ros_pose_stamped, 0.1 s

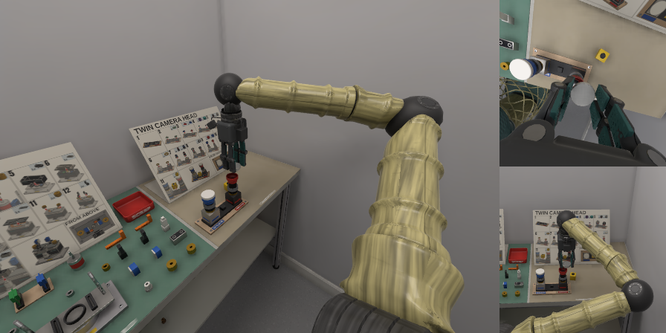R 574 -394 173, -1 -1 -100, 19 -98 1, 39. Base. Head -41 31. Camera 118 -60 493, 64 -57 -51, -66 -75 0
pose: {position: {x: 0.5741, y: -0.3937, z: 0.1731}, orientation: {x: 0.995, y: 0.095, z: -0.004, w: 0.006}}
gripper: {position: 0.0393}
base: {forward: 0.0000, left: 0.0000, turn_left: 0.000}
head: {pan: -0.723, tilt: 0.536}

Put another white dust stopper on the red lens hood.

pose: {position: {x: 0.5693, y: -0.3782, z: 0.1659}, orientation: {x: 0.995, y: 0.095, z: -0.005, w: 0.002}}
gripper: {position: 0.0335}
base: {forward: 0.0000, left: 0.0001, turn_left: 0.000}
head: {pan: -0.722, tilt: 0.537}
